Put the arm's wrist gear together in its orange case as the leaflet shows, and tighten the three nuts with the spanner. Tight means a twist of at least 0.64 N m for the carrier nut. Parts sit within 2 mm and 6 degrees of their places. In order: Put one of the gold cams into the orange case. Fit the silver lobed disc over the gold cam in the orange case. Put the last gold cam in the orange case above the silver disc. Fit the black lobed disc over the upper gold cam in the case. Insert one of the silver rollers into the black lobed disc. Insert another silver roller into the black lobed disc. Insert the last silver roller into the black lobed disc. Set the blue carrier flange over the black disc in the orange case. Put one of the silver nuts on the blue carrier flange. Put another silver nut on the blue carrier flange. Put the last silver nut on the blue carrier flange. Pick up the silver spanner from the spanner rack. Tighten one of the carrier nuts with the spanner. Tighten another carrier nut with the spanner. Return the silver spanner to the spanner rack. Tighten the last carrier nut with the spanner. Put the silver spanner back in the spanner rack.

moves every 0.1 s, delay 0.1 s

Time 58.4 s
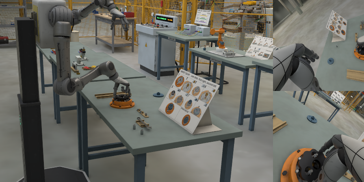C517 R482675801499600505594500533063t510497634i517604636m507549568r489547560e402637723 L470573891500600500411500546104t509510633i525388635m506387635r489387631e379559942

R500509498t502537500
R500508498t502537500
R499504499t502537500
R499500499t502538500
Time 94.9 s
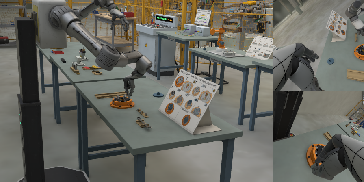C517 R492660776498600501428498569002t516536635i517561636m507548570r489545562e468590690 L470573891500600501411500546104t509510633i525388635m506387635r489387631e378559942

R488501551501494500500
R487502551500494499500
R488503547500495499500
R490504541501497500500
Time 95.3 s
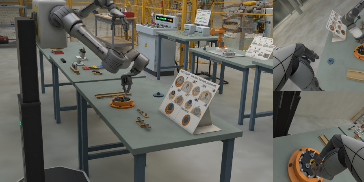C517 R488661798498600501422498562002t516536635i517561636m507548570r489545562e473597707 L470573891500600501411500546104t509510633i525388635m506387635r489387631e378559942

R493505530501498500500
R495507516
R497506506
hold
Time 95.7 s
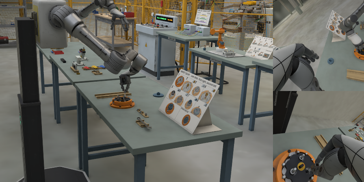C517 R486665807498600501421498561002t516536635i517561636m507548570r489545562e474600715 L470573891500600500411500546104t509510633i525388635m506387635r489387631e378559942

hold
hold
hold
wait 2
R501499498
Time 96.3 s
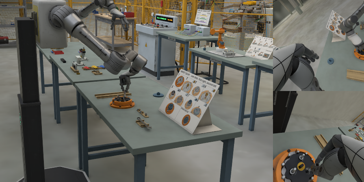C517 R486665807498600501421498561002t516536635i517561636m507548570r489545562e474600715 L470573891500600500411500546104t509510633i525388635m506387635r489387631e378559942

R501500497
hold
R499499499
hold
R499499500500500499500
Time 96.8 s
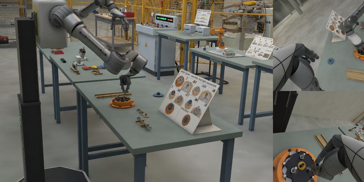C517 R486665806498600501421498561002t516536635i517561636m507548570r489545562e474600715 L470573891500600500411500546104t509510633i525388635m506387635r489387631e378559942

R498499500499500498500
R498501500498500496500
R498507499498500497500
R498512499t501510497i501492498
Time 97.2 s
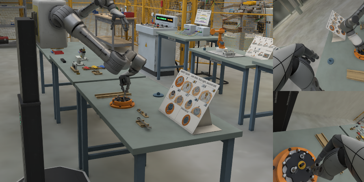C517 R486666807502600499421502561002t516536635i517561636m507548570r489545562e474600715 L470573891500600500411500546104t509510633i525388635m506387635r489387631e378559942

R499514499
R500515499
R499515500498500498500
R498512500496500498500
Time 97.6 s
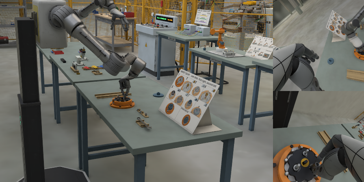C517 R486673807503600498421504561002t516537634i517562636m507548570r489545562e473603717 L470573891500600500411500546104t509510633i525388635m506387635r489387631e378559942

R498506500
R499501499499500499500
R499500499
hold
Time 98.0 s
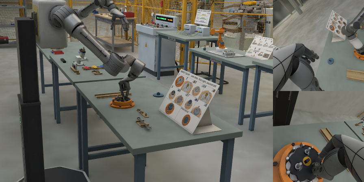C517 R486675807504600495421506561002t516537634i517562636m507548570r489545562e473603719 L470573891500600500411500546104t509510633i525388635m506387635r489387631e378559942

hold
hold
R499497499
R499495499
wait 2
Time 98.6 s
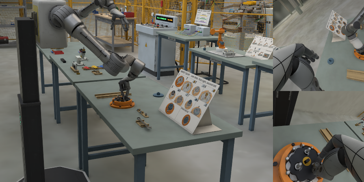C517 R486674807504600495421506561002t516537634i517562636m507548570r489545562e473603718 L470573891500600500411500546104t509510633i525388635m506387635r489387631e378559942

hold
hold
R500500500499500501500
R500501500
R499502500
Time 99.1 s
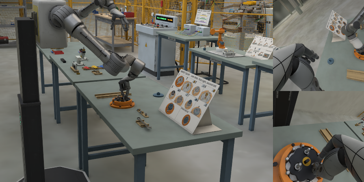C517 R486674807503600494421506561002t516537634i517562636m507548570r489545562e473603719 L470573891500600500411500546104t509510633i525388635m506387635r489387631e378559942

R499502499
hold
hold
hold
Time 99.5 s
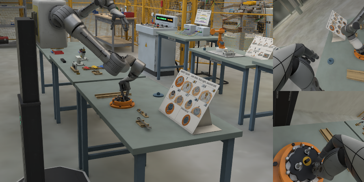C517 R486675807503600494421506561002t516537634i517562636m507548570r489545562e473603719 L470573891500600500411500546104t509510633i525388635m506387635r489387631e378559942

Rt501505499i501495499
Rt500501500i500500501
Rt500499500i500501500
hold
Rt500499500i500501499
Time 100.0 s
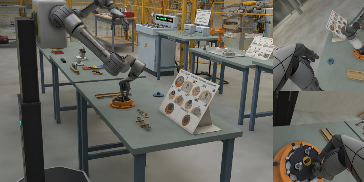C517 R486675807503600494421506561004t516534635i517562637m507548570r489545562e473603719 L470573891500600500411500546104t509510633i525388635m506387635r489387631e378559942

Rt500499499i499506500
Rt499496499i498511499m500500501
Rt499494499i498516498m500499505r500499504
Rt499495500i499512498m500500503r500499506
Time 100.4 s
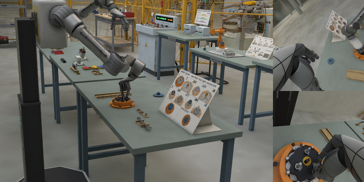C517 R486675807503600494421506561011t515531634i516569637m507547571r489545563e473603719 L470573891500600500411500546104t509510633i525388635m506387635r489387631e378559942

Rt500499500i500502498m500498505r500498507
R499495500t500502500i500495499m500498504r500499505
R499487500i501494500
R499481499t500502500m500500502r500500502
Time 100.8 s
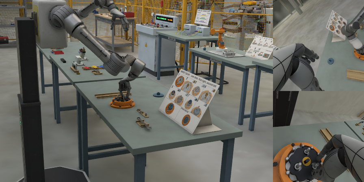C517 R486672807503600494421506561012t515530634i516572635m507545577r489543570e474602719 L470573891500600500411500546104t509510633i525388635m506387635r489387631e378559942

R499479499m500501502
R499483499
hold
Rm499501502
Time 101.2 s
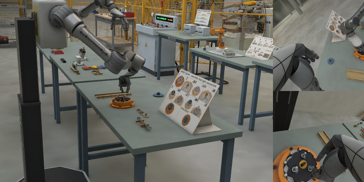C517 R486666807503600494421506561011t515531634i517570636m507546578r489543571e475600717 L470573891500600500411500546104t509510633i525388635m506387635r489387631e378559942

hold
hold
R499490499m500501501
R499481499
R500479499
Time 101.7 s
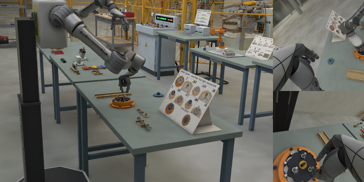C517 R486663807503600494421506561011t515531634i517570636m507547580r489543571e476599717 L470573891500600500411500546104t509510633i525388635m506387635r489387631e378559942

R500482499
R499488499
hold
hold
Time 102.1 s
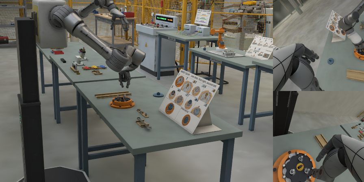C517 R486657807503600494421506561011t515531634i517570636m507547580r489543571e477597716 L470573891500600500411500546104t509510633i525388635m506387635r489387631e378559942

hold
B500497505
B499488518
B499477536
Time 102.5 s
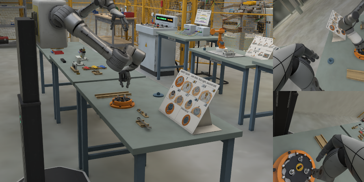C517 R486657808503600494420506559011t515531634i517570636m507547580r489543571e479597716 L468573893500600500410500544104t509510633i525388635m506387635r489387631e376559941

B499468550
B498463558
B498463558
B499468551
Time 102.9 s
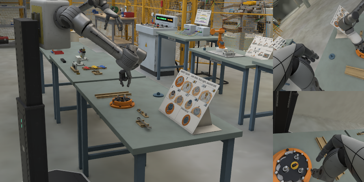C517 R487657813504600495411506545011t515531634i517570636m507547580r489543571e495597723 L456572893500600501404500529104t509510633i525388635m506387635r489387631e356559927

B499477537
B499488519
hold
hold
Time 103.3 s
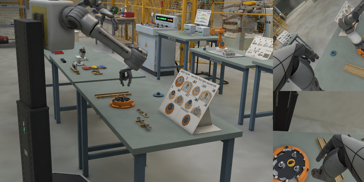C517 R487658817504600495408506539011t515531634i517570636m507547580r489543571e501597727 L451573894500600501402500522104t509510633i525388635m506387635r489387631e349559921

hold
hold
hold
hold
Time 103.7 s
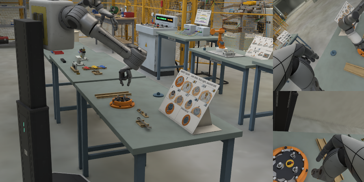C517 R486657817504600495408506539011t515531634i517570636m507547580r489543571e501597727 L450573895500600500402500522104t509510633i525388635m506387635r489387631e348559921

hold
hold
hold
R503496502500504500500t499497500i499503500
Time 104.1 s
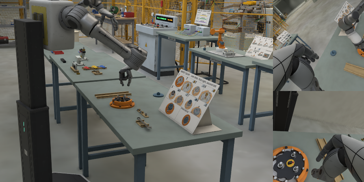C517 R487657817504600495408506540011t515531634i517570636m507547580r489543571e501597727 L450573895500600500402500522104t509510633i525388635m506387635r489387631e349559921

R510493505500509500500t499494500i499506500
R519493511501516500500t499493500i500507500
R527495517501521501500i500505500
R532497521502525501500
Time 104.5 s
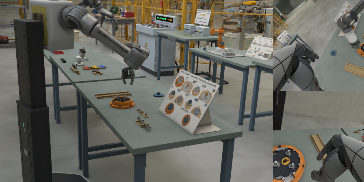C517 R494655822502600494419505558021t514525634i517577636m507547581r489543571e501596727 L450573895500600501402500522104t509510633i525388635m506387635r489387631e349559921

R535498523502528500500
R536499524502529500500
R537499524502529499500
R536501523502529499500
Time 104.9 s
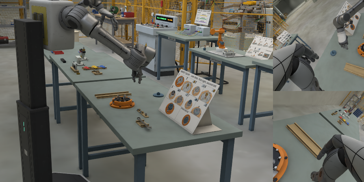C517 R510655833499600496450503586022t514524634i516577636m507547580r489543571e500598731 L450573895500600501402500522104t509510633i525388635m506387635r489387631e349559921

R536503523502529499500
R536505524502529498500
R536505524502529498500
R535507523502529498500
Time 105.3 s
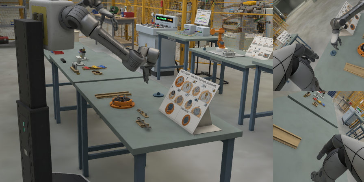C517 R526657843497600498490502600022t514524634i516577636m507547580r489543571e498601738 L450573895500600501402500522104t509510633i525388635m506387635r489387631e349559921

R534510523502529497500
R533513522502529497500
R531516521502528497500
R525519516501525497500
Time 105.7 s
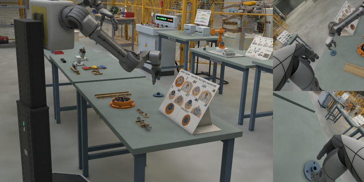C517 R542664854498600501536500593022t514524634i516577636m507547580r489543571e492605751 L450573895500600501402500522104t509510633i525388635m506387635r489387631e349558921

R517521512501520497500
R510520506501512497500
R504516502
R501509499
